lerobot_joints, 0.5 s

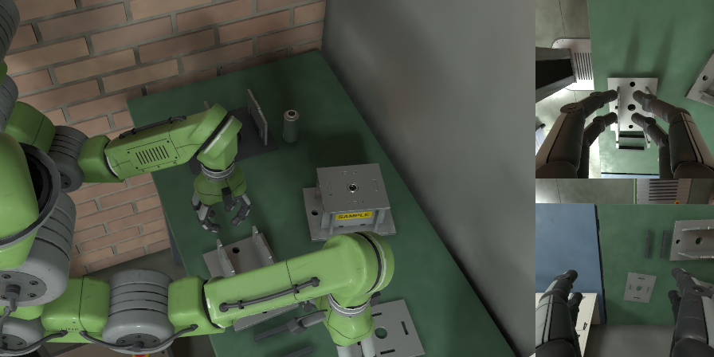R joints 19 -22 87 50 114 155 5, 457 -326 242, 0 0 -100, 0 100 0, 126, tips 18 -74 147, 18 74 147, -18 74 147, -18 -74 147. L joints -28 -15 41 91 113 157 -41, 391 30 145, 0 -2 -100, 100 -1 0, 20, tips 19 18 146, 18 -18 146, -18 -18 146, -18 18 146. Torso joints 805. Base. Camera 184 -658 1223, 24 55 -80, 92 -39 1
{"right_j1.pos": 18.8, "right_j2.pos": -21.8, "right_j3.pos": 86.8, "right_j4.pos": 50.2, "right_j5.pos": 114.3, "right_j6.pos": 154.6, "right_j7.pos": 5.5, "right_grip.pos": 100, "right_thumb_x.pos": 18.4, "right_thumb_y.pos": -73.8, "right_thumb_z.pos": 146.7, "right_index_x.pos": 18.4, "right_index_y.pos": 73.7, "right_index_z.pos": 146.7, "right_middle_x.pos": -18.4, "right_middle_y.pos": 73.7, "right_middle_z.pos": 146.7, "right_ring_x.pos": -18.4, "right_ring_y.pos": -73.7, "right_ring_z.pos": 146.7, "left_j1.pos": -27.5, "left_j2.pos": -15.3, "left_j3.pos": 40.8, "left_j4.pos": 91.2, "left_j5.pos": 113.3, "left_j6.pos": 157.2, "left_j7.pos": -40.6, "left_grip.pos": 16, "left_thumb_x.pos": 18.5, "left_thumb_y.pos": 18.3, "left_thumb_z.pos": 146.2, "left_index_x.pos": 18.4, "left_index_y.pos": -18.0, "left_index_z.pos": 146.3, "left_middle_x.pos": -18.4, "left_middle_y.pos": -18.2, "left_middle_z.pos": 146.5, "left_ring_x.pos": -18.4, "left_ring_y.pos": 18.0, "left_ring_z.pos": 146.2, "t1.pos": 804.9, "forward.pos": 0.0, "left.pos": 0.0, "turn_left.pos": 0.0}

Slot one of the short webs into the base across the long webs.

{"right_j1.pos": 18.7, "right_j2.pos": -21.8, "right_j3.pos": 86.8, "right_j4.pos": 50.3, "right_j5.pos": 114.3, "right_j6.pos": 154.6, "right_j7.pos": 5.5, "right_grip.pos": 100, "right_thumb_x.pos": 18.4, "right_thumb_y.pos": -73.8, "right_thumb_z.pos": 146.7, "right_index_x.pos": 18.4, "right_index_y.pos": 73.6, "right_index_z.pos": 146.7, "right_middle_x.pos": -18.4, "right_middle_y.pos": 73.6, "right_middle_z.pos": 146.7, "right_ring_x.pos": -18.4, "right_ring_y.pos": -73.6, "right_ring_z.pos": 146.7, "left_j1.pos": -6.2, "left_j2.pos": -18.4, "left_j3.pos": 45.2, "left_j4.pos": 88.1, "left_j5.pos": 116.3, "left_j6.pos": 153.3, "left_j7.pos": -59.2, "left_grip.pos": 16, "left_thumb_x.pos": 18.5, "left_thumb_y.pos": 18.3, "left_thumb_z.pos": 146.2, "left_index_x.pos": 18.4, "left_index_y.pos": -17.9, "left_index_z.pos": 146.3, "left_middle_x.pos": -18.4, "left_middle_y.pos": -18.8, "left_middle_z.pos": 147.0, "left_ring_x.pos": -18.4, "left_ring_y.pos": 18.8, "left_ring_z.pos": 146.4, "t1.pos": 804.9, "forward.pos": 0.0, "left.pos": 0.0, "turn_left.pos": 0.0}
